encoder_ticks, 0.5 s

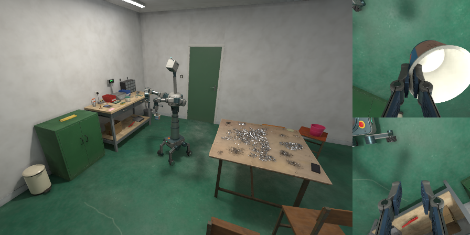R joints 118 50 -102 114 -74 89 -23, 433 -205 1043, 1 0 -100, 100 -7 1, 30. L joints 119 34 -107 103 105 -88 43, 483 155 1042, 5 11 -99, 37 92 12, 4. Torso joints 334. Base. Camera 1692 2078 1958, -59 -71 -39, -77 63 1
3385,2612,883,3349,1210,3065,1787,30,3404,2439,829,3221,3240,1045,2535,4,334,0,0,2048

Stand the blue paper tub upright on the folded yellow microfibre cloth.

3386,2613,883,3350,1210,3066,1787,30,3405,2439,829,3223,3240,1045,2537,0,334,155,10,1946
